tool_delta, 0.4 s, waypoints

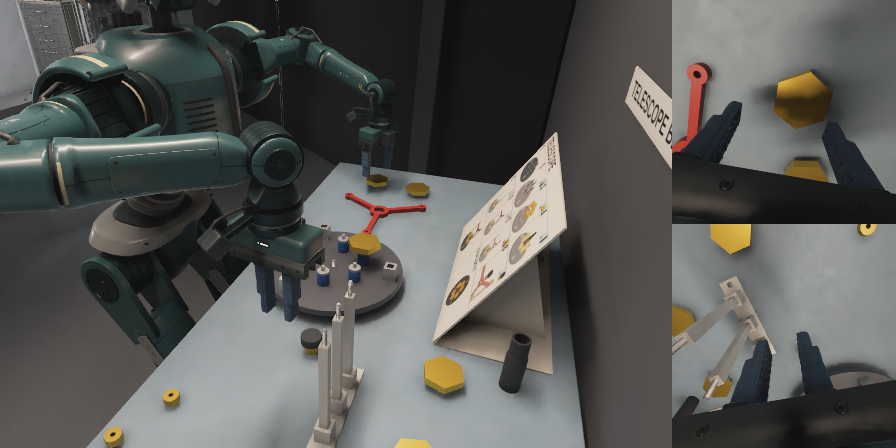R -69 400 482, 0 100 -2, -87 1 49, 26. L 119 518 1218, 0 100 -1, 70 1 71, 78. Base. Camera 1382, 1 50 87, 100 -1 0

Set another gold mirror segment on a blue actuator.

R500500500 L513518503500500497500 B500500500
